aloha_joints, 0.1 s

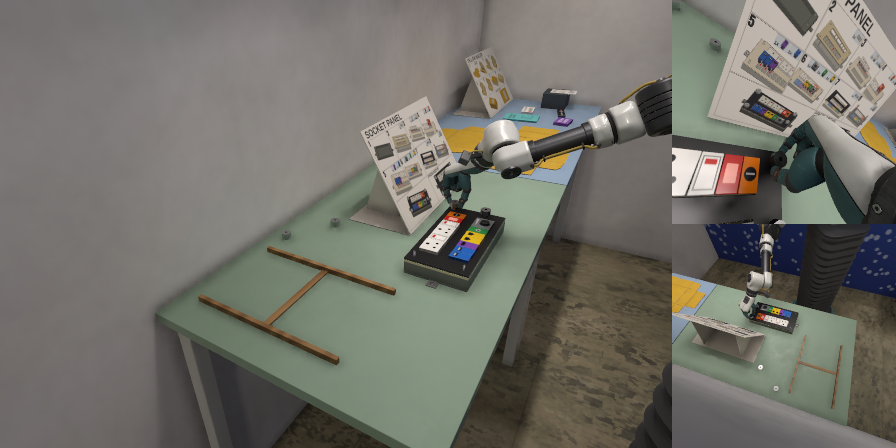R joints -12 54 70 23 -43 62, 316 -691 68, 0 0 -100, 53 -85 0, 11, tips 16 28 125, 16 64 125, 7 45 69, -10 42 62, -21 41 56. Torso joints 454. Base. Camera 667 354 599, -2 -87 -48, -100 5 -4
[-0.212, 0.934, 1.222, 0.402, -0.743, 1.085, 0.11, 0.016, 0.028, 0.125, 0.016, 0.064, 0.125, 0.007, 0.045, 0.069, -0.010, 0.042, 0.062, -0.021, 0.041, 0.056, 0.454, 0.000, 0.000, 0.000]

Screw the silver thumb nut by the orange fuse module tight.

[-0.211, 0.933, 1.221, 0.402, -0.744, 1.085, 0.16, 0.018, 0.026, 0.125, 0.015, 0.067, 0.125, 0.007, 0.045, 0.069, -0.010, 0.042, 0.061, -0.021, 0.041, 0.056, 0.454, 0.000, 0.000, 0.000]
